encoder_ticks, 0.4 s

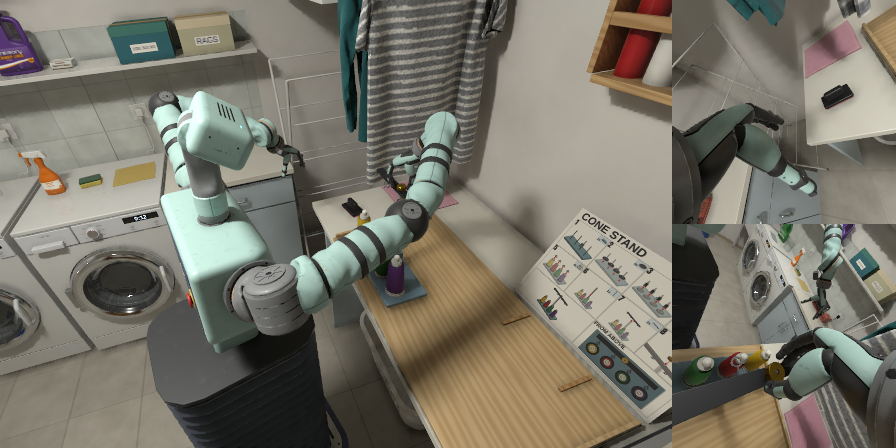R joints 97 21 -48 42 151 -121 -26, 533 16 318, 0 0 -100, -43 90 0, 33, tips 12 17 104, 20 62 105, 5 62 106. L joints 28 127 -37 129 88 -47 79, 382 443 227, 0 0 -100, -94 -34 0, 81, tips 13 10 103, 18 -89 104, 3 -90 105. Torso joints 298. Base. Camera -52 -672 861, 38 70 -60, 86 -51 -6
3152,2288,1507,2531,3763,672,1748,33,12,17,104,20,62,105,5,62,106,2366,3493,1628,3511,3055,1518,2942,81,13,10,103,18,-89,104,3,-90,105,298,0,0,2048

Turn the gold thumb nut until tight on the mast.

3152,2288,1507,2532,3763,673,1749,20,12,24,105,20,56,105,5,54,105,2366,3493,1628,3511,3055,1518,2942,81,13,10,103,18,-89,104,3,-89,105,298,0,0,2048
